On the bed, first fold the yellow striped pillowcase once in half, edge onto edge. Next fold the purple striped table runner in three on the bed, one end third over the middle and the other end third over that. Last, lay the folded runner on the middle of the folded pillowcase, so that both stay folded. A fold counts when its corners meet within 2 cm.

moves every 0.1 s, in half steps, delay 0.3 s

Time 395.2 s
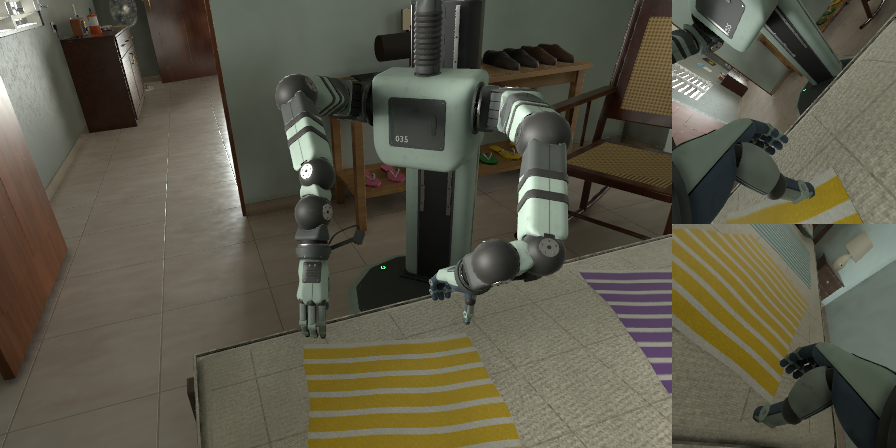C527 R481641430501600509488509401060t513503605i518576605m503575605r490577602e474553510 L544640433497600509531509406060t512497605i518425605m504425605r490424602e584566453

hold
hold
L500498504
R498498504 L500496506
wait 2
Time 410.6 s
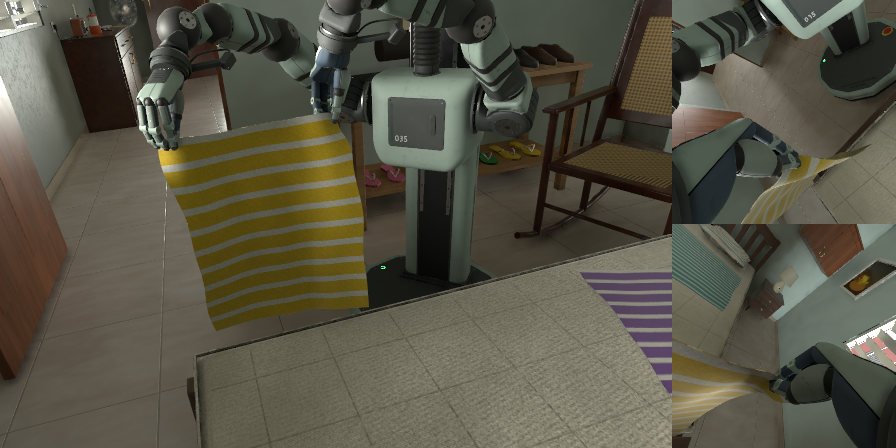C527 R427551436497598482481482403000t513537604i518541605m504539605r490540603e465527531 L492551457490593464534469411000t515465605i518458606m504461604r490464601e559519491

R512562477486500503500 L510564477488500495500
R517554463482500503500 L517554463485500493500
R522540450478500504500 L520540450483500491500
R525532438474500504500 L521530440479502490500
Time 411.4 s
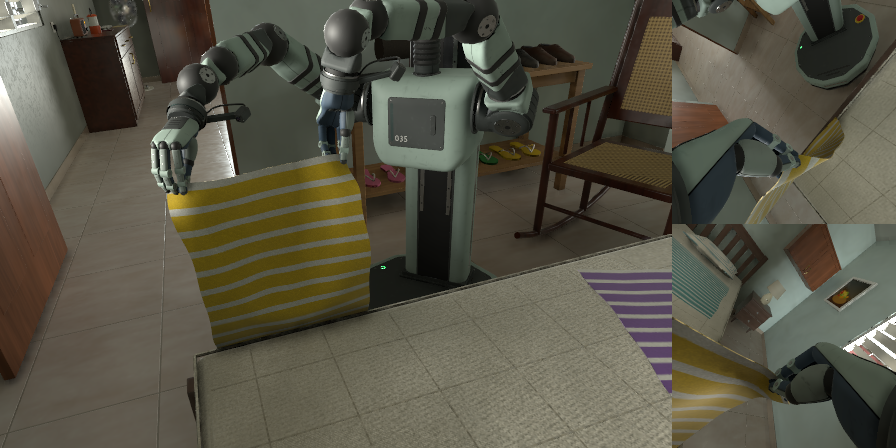C527 R431569424493592462483462409000t513536604i518541605m504538604r489538602e458529535 L496568446499586448530451418000t515464605i518457606m504461605r490464601e560519490

R528518428470500506500 L525518432481508485500
R527524430470500504500m501490494 L523520434483508487500
R525528434472500504500 L523528438483508487500
R522536442476502504500 L520538446485506489500
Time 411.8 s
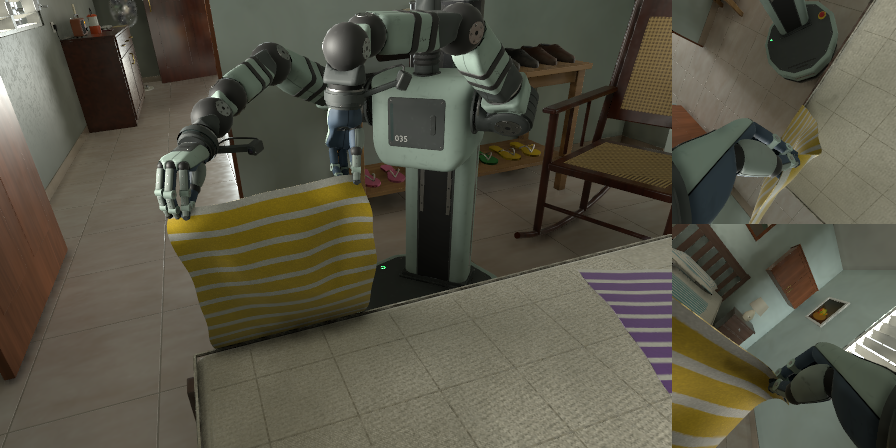C527 R436572407489582443485442420000t514535604i518541605m504538604r490538602e460538525 L501572430505577436520436425000t515463605i518456606m504461605r490464601e554524490

R519548460482502503500r501496498 L515548461487504491500
R514560475484500503500 L512558475489504493500
R505568492488500503500 L507568491492502497500
R502578504r501496498 L504576502494500498500
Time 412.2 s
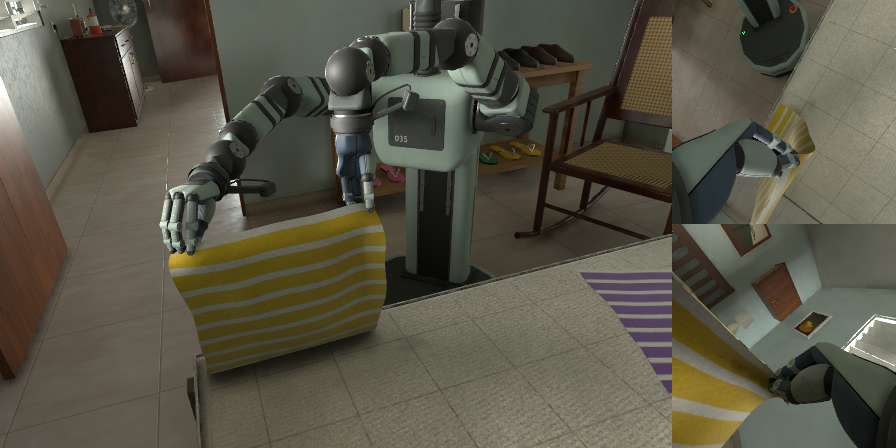C527 R441579393487570430486428432000t514535604i518541605m504537603r490537602e465554514 L505579416508568428510427432000t515463605i518456606m504460605r490464601e551529486

R501580510496500500500 L501580508
R499580512 L499582512
R499580514 L499582512
R499574516 L499576514
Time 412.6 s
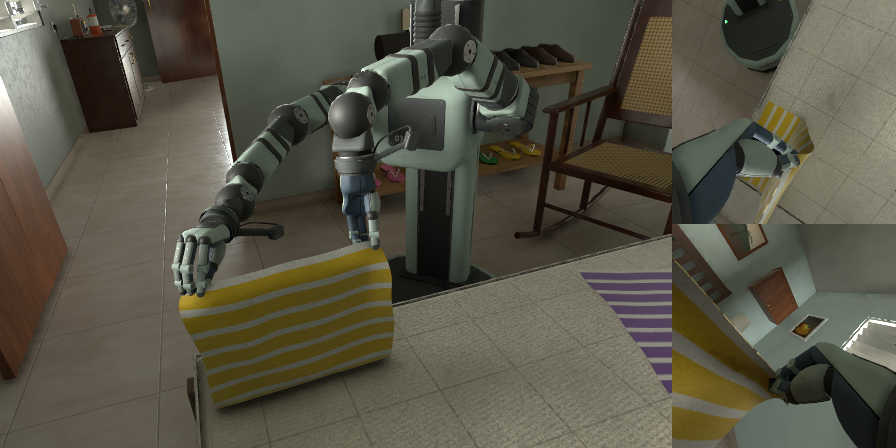C527 R441593390486565426488424436000t514535605i518541605m504537603r490537601e468569510 L506592414509565424507424436000t515463605i518456606m504460605r490464601e550532485

R501544512 L499544510
R503514508
Rt505539474 L504498502
hold
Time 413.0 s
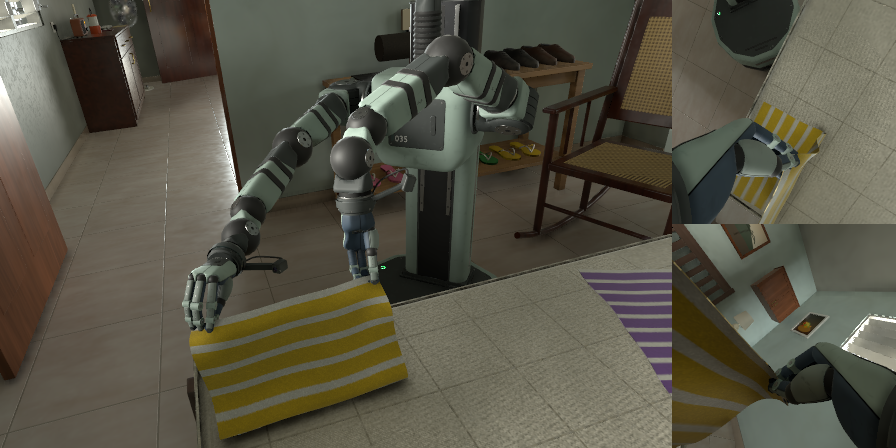C527 R441612392486565425488424437000t514535605i518541605m504537603r490537601e468582510 L505611416509565424507424436000t515463605i518456606m504460605r490464601e548536483

hold
hold
R502496506
L504498500
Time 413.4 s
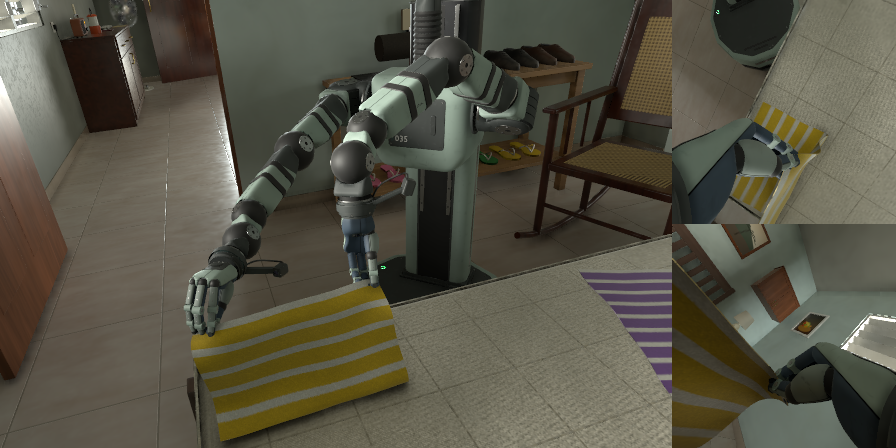C527 R441612392486564425488424437000t514535605i518541605m504537603r490537601e469584510 L505612416509564424507424436000t515463605i518456606m504460605r490464601e548537482

hold
hold
hold
hold
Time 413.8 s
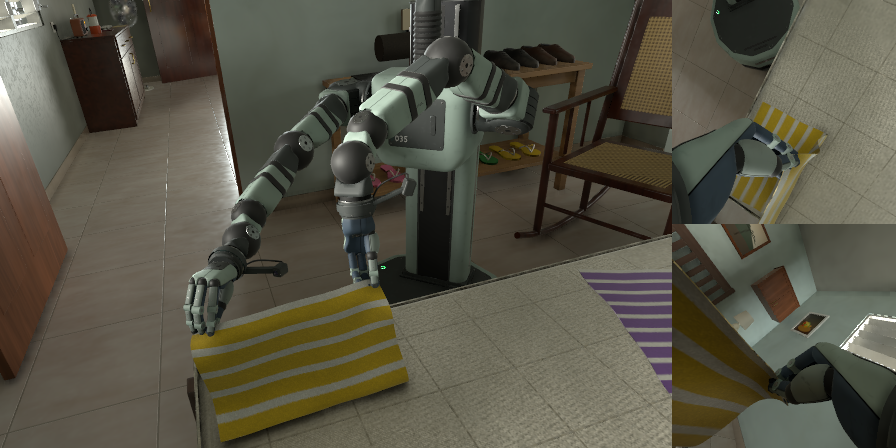C527 R441612393486564425488424437000t514535605i518541605m504537603r490537601e469584510 L505612416509564424507424436000t515463605i518456606m504460605r490464601e548537482

hold
hold
hold
hold
